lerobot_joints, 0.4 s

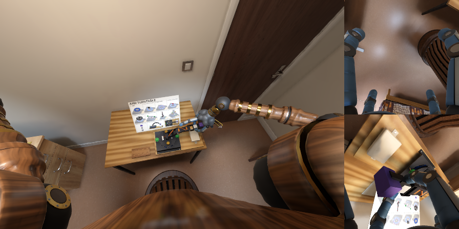R joints 77 75 -120 120 81 -55 -49, 479 -240 205, -2 43 -90, -4 90 43, 195, tips 0 -151 152, 20 0 177, 0 139 161, -20 0 177. L joints 40 88 93 130 -87 -89 -9, 0 673 421, 0 -1 -100, 95 -32 1, 195, tips 0 110 179, 110 0 179, 0 -110 179, -110 0 179. Torso joints 515. Base. Camera 104 -9 987, 54 -7 -84, -13 -99 0
{"right_j1.pos": 76.6, "right_j2.pos": 75.1, "right_j3.pos": -119.9, "right_j4.pos": 120.4, "right_j5.pos": 80.9, "right_j6.pos": -55.0, "right_j7.pos": -49.5, "right_grip.pos": 100, "right_thumb_x.pos": 0.0, "right_thumb_y.pos": -150.6, "right_thumb_z.pos": 152.5, "right_index_x.pos": 20.2, "right_index_y.pos": -0.4, "right_index_z.pos": 176.9, "right_middle_x.pos": 0.1, "right_middle_y.pos": 138.6, "right_middle_z.pos": 161.3, "right_ring_x.pos": -20.4, "right_ring_y.pos": 0.3, "right_ring_z.pos": 176.6, "left_j1.pos": 40.3, "left_j2.pos": 88.3, "left_j3.pos": 93.3, "left_j4.pos": 129.6, "left_j5.pos": -86.9, "left_j6.pos": -89.0, "left_j7.pos": -8.7, "left_grip.pos": 100, "left_thumb_x.pos": 0.0, "left_thumb_y.pos": 109.8, "left_thumb_z.pos": 178.8, "left_index_x.pos": 109.8, "left_index_y.pos": 0.0, "left_index_z.pos": 178.8, "left_middle_x.pos": 0.0, "left_middle_y.pos": -109.8, "left_middle_z.pos": 178.8, "left_ring_x.pos": -109.8, "left_ring_y.pos": 0.0, "left_ring_z.pos": 178.8, "t1.pos": 514.9, "forward.pos": 0.0, "left.pos": 0.0, "turn_left.pos": 0.0}

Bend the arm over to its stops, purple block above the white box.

{"right_j1.pos": 80.0, "right_j2.pos": 67.7, "right_j3.pos": -123.5, "right_j4.pos": 111.0, "right_j5.pos": 88.6, "right_j6.pos": -50.1, "right_j7.pos": -65.8, "right_grip.pos": 100, "right_thumb_x.pos": 0.0, "right_thumb_y.pos": -151.0, "right_thumb_z.pos": 151.7, "right_index_x.pos": 9.3, "right_index_y.pos": -0.6, "right_index_z.pos": 171.4, "right_middle_x.pos": 0.1, "right_middle_y.pos": 140.0, "right_middle_z.pos": 160.1, "right_ring_x.pos": -10.7, "right_ring_y.pos": -0.6, "right_ring_z.pos": 171.5, "left_j1.pos": 40.2, "left_j2.pos": 88.2, "left_j3.pos": 93.3, "left_j4.pos": 129.6, "left_j5.pos": -86.8, "left_j6.pos": -89.0, "left_j7.pos": -8.7, "left_grip.pos": 100, "left_thumb_x.pos": 0.0, "left_thumb_y.pos": 109.8, "left_thumb_z.pos": 178.8, "left_index_x.pos": 109.9, "left_index_y.pos": 0.0, "left_index_z.pos": 178.8, "left_middle_x.pos": 0.0, "left_middle_y.pos": -109.9, "left_middle_z.pos": 178.8, "left_ring_x.pos": -109.9, "left_ring_y.pos": 0.0, "left_ring_z.pos": 178.8, "t1.pos": 515.1, "forward.pos": 0.0, "left.pos": 0.0, "turn_left.pos": 0.0}
